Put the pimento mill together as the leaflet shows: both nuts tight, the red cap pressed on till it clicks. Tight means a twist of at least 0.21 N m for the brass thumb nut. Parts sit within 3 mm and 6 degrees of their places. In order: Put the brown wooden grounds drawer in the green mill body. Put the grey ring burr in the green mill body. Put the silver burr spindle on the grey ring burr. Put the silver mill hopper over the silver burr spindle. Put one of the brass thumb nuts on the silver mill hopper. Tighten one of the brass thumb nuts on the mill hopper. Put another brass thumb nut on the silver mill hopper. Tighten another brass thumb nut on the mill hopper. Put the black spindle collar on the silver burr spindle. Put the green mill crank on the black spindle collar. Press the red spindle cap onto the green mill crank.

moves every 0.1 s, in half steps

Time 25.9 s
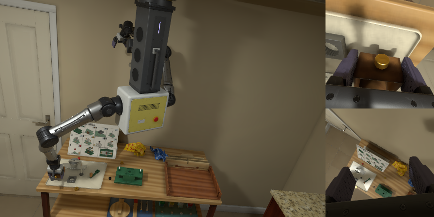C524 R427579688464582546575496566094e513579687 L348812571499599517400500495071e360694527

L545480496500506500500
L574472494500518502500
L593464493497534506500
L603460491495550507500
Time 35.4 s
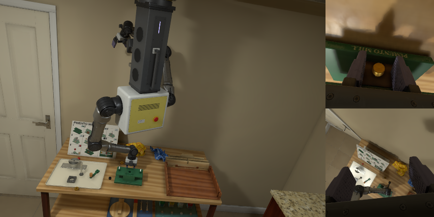C524 R427579688464582546575496566094e513579687 L480816616500599483600500501046e411740592

hold
hold
L500500498
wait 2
L500498508
L501492518
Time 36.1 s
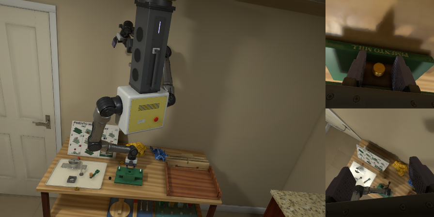C524 R427579688464582546575496566094e513579687 L480816616500599483600500501046e411740592

L501470518
L497444507
L484418497
L471402494500500500532
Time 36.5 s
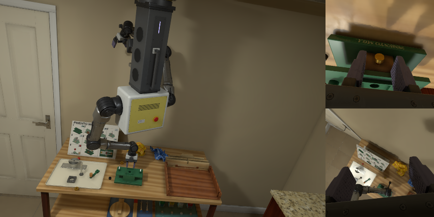C524 R427579688464582546575496566094e513579687 L479806618500599483600500501046e407738594

L455396490
L442404483e432478485
L424424472
L410444459
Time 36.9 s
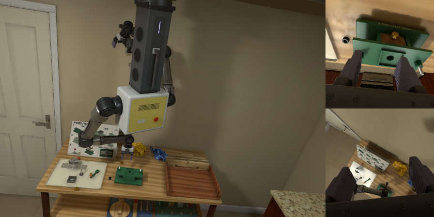C524 R427579688464582546575496566094e513579687 L468786614501599484600499501064e393734590

L399466451
L398482446
L397496442
L395502440
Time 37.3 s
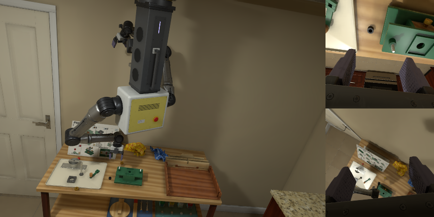C524 R427579688464582546575496566094e513579687 L447782603500599483600500501078e374724578

L397504440
L397504440499494504500
L397506444502476521500
L395506444507454538500
